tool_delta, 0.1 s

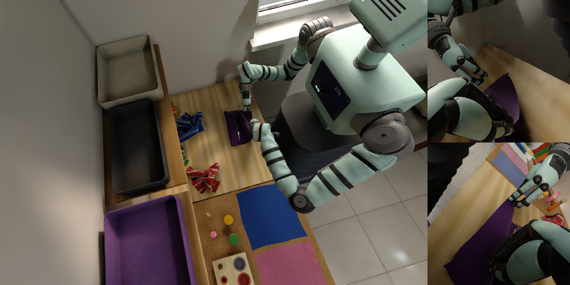R 118 897 589, 0 100 0, -3 0 -100, 0, tips 10 39 102, 17 42 104, 2 48 105. L 144 883 443, 0 100 1, 17 1 -99, 0, tips 12 -33 105, 18 -41 105, 3 -39 105. Base. Camera 955, -6 92 40, 100 7 0

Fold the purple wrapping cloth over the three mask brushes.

R507503512500500502531t503477502i501519501m501513500 L500500500t504468483i496520489m502511493 B500500500
